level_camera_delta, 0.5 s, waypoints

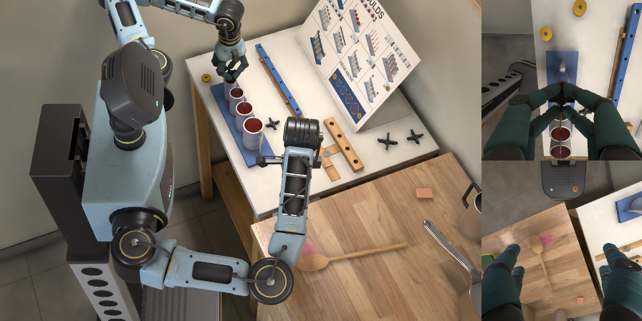R 129 1299 737, 0 100 0, -2 0 100, 112, tips 19 -66 131, 19 66 131, -19 66 131, -19 -66 131. L -25 1406 1179, 0 100 0, 92 0 38, 1, tips 19 9 130, 19 -9 131, -19 -9 130, -19 8 130. Base. Camera 1550, 0 85 53, 100 0 0

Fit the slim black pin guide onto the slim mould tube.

R501500500500500500500 L500526500500501500499t500494497i500509496m500509496r500492496 B500500500
